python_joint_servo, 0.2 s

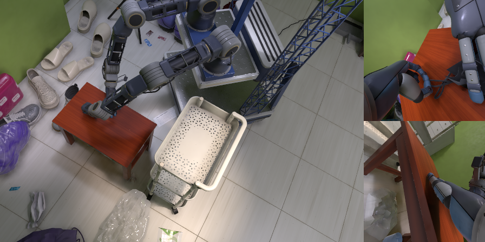R joints -2 90 14 73 -91 -35 10, 724 111 318, 19 21 -96, 10 97 24, 25, tips 46 87 62, 23 121 81, 4 129 86, -15 121 82. L joints 18 89 16 54 40 29 -112, 841 152 357, 7 5 -100, -55 84 0, 0, tips 15 -31 90, 18 -41 92, 6 -38 54, -8 -35 48. Torso joints 256. Camera 794 878 1842, -25 -35 -90, -95 28 16
right.servo_j([-0.041, 1.567, 0.247, 1.265, -1.580, -0.605, 0.177])
right.gripper.move(0.025)
right.move_thumb(0.046, 0.087, 0.062)
right.move_index(0.023, 0.121, 0.081)
right.move_middle(0.004, 0.129, 0.086)
right.move_ring(-0.015, 0.121, 0.082)
left.servo_j([0.309, 1.546, 0.286, 0.944, 0.694, 0.512, -1.948])
left.gripper.move(0.000)
left.move_thumb(0.015, -0.031, 0.090)
left.move_index(0.018, -0.041, 0.092)
left.move_middle(0.006, -0.038, 0.054)
left.move_ring(-0.008, -0.035, 0.048)
torso.move(0.256)

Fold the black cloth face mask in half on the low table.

right.servo_j([-0.049, 1.567, 0.241, 1.264, -1.580, -0.588, 0.180])
right.gripper.move(0.010)
right.move_index(0.024, 0.115, 0.087)
right.move_middle(0.004, 0.126, 0.089)
right.move_ring(-0.014, 0.121, 0.083)
left.servo_j([0.301, 1.552, 0.294, 0.944, 0.706, 0.491, -1.932])
left.move_thumb(0.016, -0.035, 0.088)
left.move_index(0.017, -0.037, 0.089)
